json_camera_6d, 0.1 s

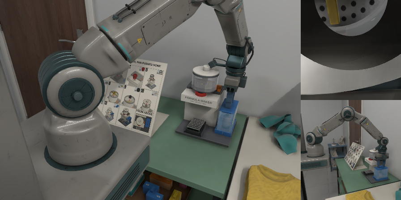R 310 10 931, 0 88 47, 45 -42 79, 44. Base. Camera 582, 0 -88 -47
{"arm": {"position": [0.310, 0.010, 0.931], "rotation": [-0.892, -0.210, 0.401, 0.453, -0.421, 0.786], "gripper": 0.044}, "base": [0.000, 0.000, 0.000]}

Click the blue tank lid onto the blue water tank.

{"arm": {"position": [0.310, 0.011, 0.932], "rotation": [-0.892, -0.210, 0.401, 0.453, -0.421, 0.786], "gripper": 0.035}, "base": [0.000, 0.000, 0.000]}
